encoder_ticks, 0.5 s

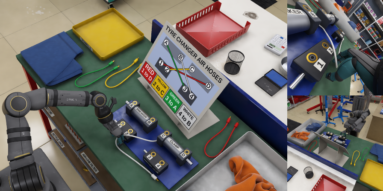R joints 107 -60 108 105 23 59 87, 456 23 23, 0 0 -100, 0 -100 0, 37, tips 12 15 105, 17 64 105, 3 64 105. Torso joints 531. Base. Camera 36 -594 1315, 41 45 -80, 77 -63 4
3269,1366,3272,3243,2306,2715,3034,37,12,15,105,17,64,105,3,64,105,531,0,0,2048

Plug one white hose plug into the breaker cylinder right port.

3269,1366,3272,3243,2306,2716,3034,19,13,24,105,17,56,105,3,55,105,531,0,0,2048
